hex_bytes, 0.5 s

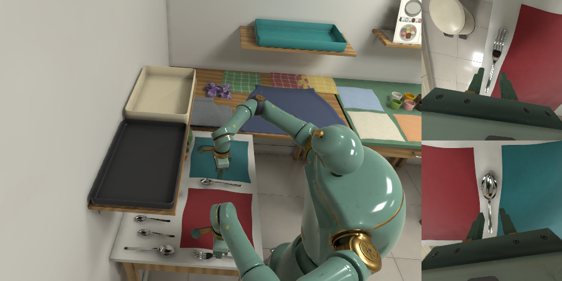R 86 957 831, 0 100 0, -17 0 98, 34. L 80 961 484, 0 100 0, 5 0 100, 34. Base. Camera 1028, 4 68 73, 100 -5 0

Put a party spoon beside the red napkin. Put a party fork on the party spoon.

84C7AD8A07FD7F5A79B0E81A7F8871800800800B0E800800800
